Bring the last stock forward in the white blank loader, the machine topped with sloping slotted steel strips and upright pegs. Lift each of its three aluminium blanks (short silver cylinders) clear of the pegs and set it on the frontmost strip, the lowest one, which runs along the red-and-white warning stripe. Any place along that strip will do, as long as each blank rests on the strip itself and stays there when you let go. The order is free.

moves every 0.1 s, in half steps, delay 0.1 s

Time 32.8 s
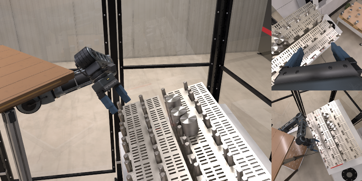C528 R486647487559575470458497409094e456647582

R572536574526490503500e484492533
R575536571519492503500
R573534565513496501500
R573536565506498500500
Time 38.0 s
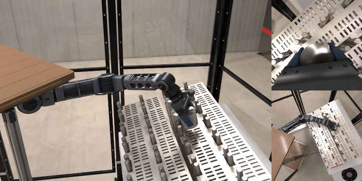C528 R564692536558581489464513408084e457671589

R491470498
hold
hold
hold
R479492485
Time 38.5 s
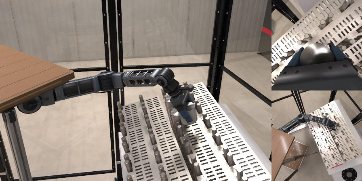C528 R563688536558581489464513408084e457667589

R459498472
R432506462500498500500e489512528
R410512466500496500500e479516545
R396518466498494501500e479520545
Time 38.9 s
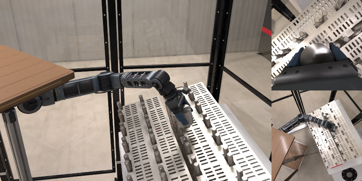C528 R556690531558580489465513407084e456669592

R393520471498492501500e478522543
R392522475498490501500e481516538
R390522478496490501500
R388524476496490501500
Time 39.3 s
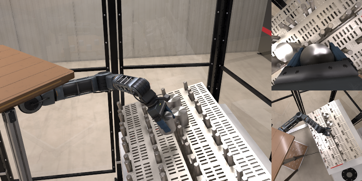C528 R534695525560580491470512405084e451674602

R390524476499490502500
R395532472
R405542470501496502500
R427562476500498500500
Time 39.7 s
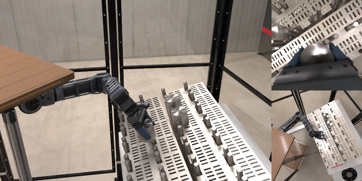C528 R511702519560580493476510403084e449678605

R452576482
R479568491
R495548497
R502528501
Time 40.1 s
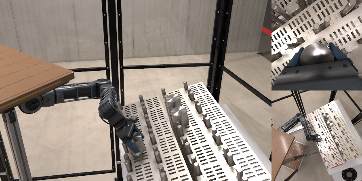C528 R501718515560580494477510403084e447688605

R500514500
R498502501
R500502500
hold
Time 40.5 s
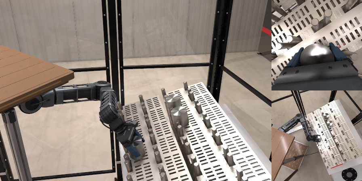C528 R501723516560579494477510403084e447691606

hold
R498492499500500500500
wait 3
R498498499500500500514
hold
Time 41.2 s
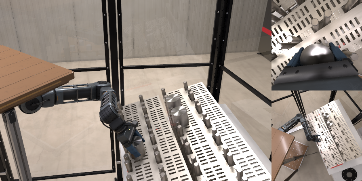C528 R501722516560580494477510403084e447691606

hold
hold
hold
hold
R496492499
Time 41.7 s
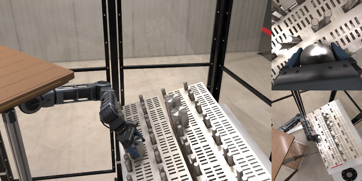C528 R501723516560580494477510403094e447691606

R493478498
R489458499
R485430500
R490410509500498500500
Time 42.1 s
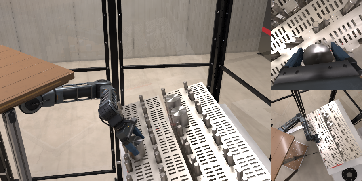C528 R500717516560580494477510403094e447688606

R506404523500496500500
R527414540498494499500
R548430553497490495500
R560442562496484493500
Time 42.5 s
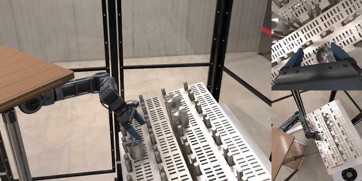C528 R504698522561579495480509402094e447678608

R567454565494480491500
R572464566494480491500
R575472569495480491500
R575478571495480489500
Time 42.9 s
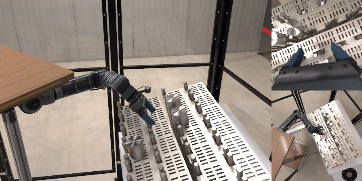C528 R519690536565576500495505400094e444675612

R574486567495482491500
R573494563496486493500
R566502555498492494500
R553506544499496496500
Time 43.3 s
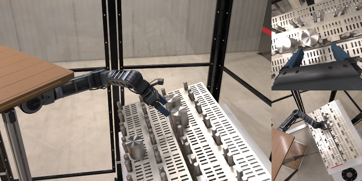C528 R536688551569572506507502400094e443675614

R537506529499498498500
R521504517
R507502504
hold
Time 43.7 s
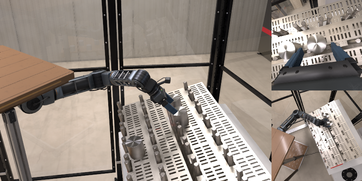C528 R543690557569572507508501400094e443676614

hold
R498496499
R502500499
R513512501
R528528503
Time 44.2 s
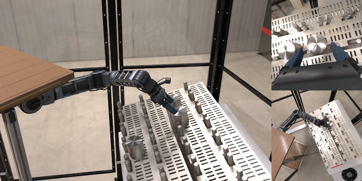C528 R544690557569572507508501400094e443677613

R543544505
R547550506
R545548505
R538538502
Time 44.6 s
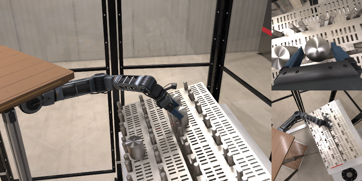C528 R552699558569572507508501400094e445681610

R525524501
R513514501
hold
hold
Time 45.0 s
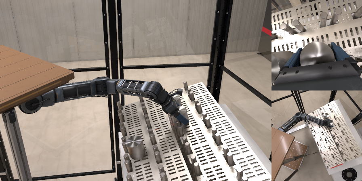C528 R559706559569572507508501400094e447684607

R498494499500500500460
R498496499500500500460
R498496499500500500460
hold
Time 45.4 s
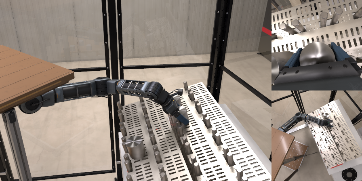C528 R559706559569572507508501400094e447684606

R498496501500500500460
R498496501500500500490
R498494501502500499490
R496482501500500500490
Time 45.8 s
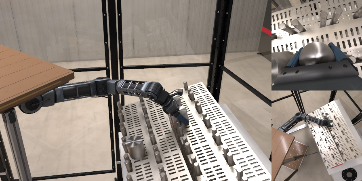C528 R559707558569572507508501400084e447684606

R492464500
R485436498501500498500
R479418497
R481418497
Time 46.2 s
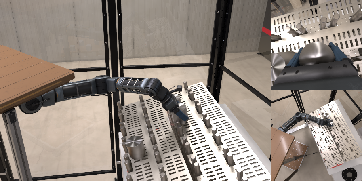C528 R557699558570571507508502400084e447682607

R484438496
R489462497
R493484498
hold
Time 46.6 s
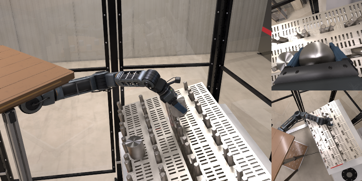C528 R555690558570571507508502400084e447676607

hold
R478494496e491496513
R455498494
R430506492
R412512488
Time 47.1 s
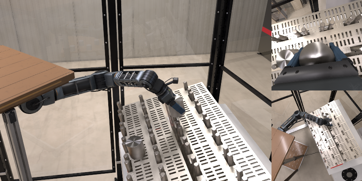C528 R551691557570571507508502400084e446676610

R401518485
R397520486
R397520486
R396520484
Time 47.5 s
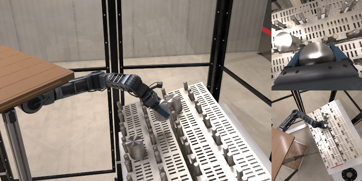C528 R531695555570571507508502400084e438681619

R398522484
R397526486
R406536488
R414550488
